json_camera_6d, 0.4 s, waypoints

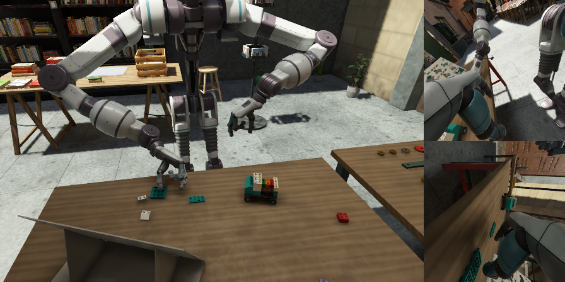R -166 184 1020, 0 87 -48, 100 -1 0, 41, tips 24 15 154, 22 99 155, 8 54 92. L 139 -45 1193, 1 86 51, 95 -17 27, 50, tips 21 -10 153, 21 -106 154, 9 -54 93. Base. Camera 723, -1 -86 -52
{"right": {"position": [-0.166, 0.184, 1.020], "rotation": [0.006, 0.484, 0.875, 1.000, -0.005, -0.004], "gripper": 0.041, "thumb": [0.024, 0.015, 0.154], "index": [0.022, 0.099, 0.155], "middle": [0.008, 0.054, 0.092]}, "left": {"position": [0.139, -0.045, 1.193], "rotation": [-0.318, -0.483, 0.816, 0.948, -0.173, 0.267], "gripper": 0.050, "thumb": [0.021, -0.010, 0.153], "index": [0.021, -0.106, 0.154], "middle": [0.009, -0.054, 0.093]}, "base": [0.000, 0.000, 0.000]}

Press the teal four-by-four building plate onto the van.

{"right": {"position": [-0.210, 0.163, 1.006], "rotation": [0.024, 0.301, 0.953, 1.000, 0.007, -0.028], "gripper": 0.054, "thumb": [0.021, 0.007, 0.154], "index": [0.022, 0.109, 0.155], "middle": [0.008, 0.054, 0.093]}, "left": {"position": [0.139, -0.046, 1.193], "rotation": [-0.318, -0.484, 0.815, 0.948, -0.173, 0.267], "gripper": 0.050, "thumb": [0.021, -0.010, 0.153], "index": [0.021, -0.106, 0.154], "middle": [0.009, -0.054, 0.093]}, "base": [0.000, 0.000, 0.000]}
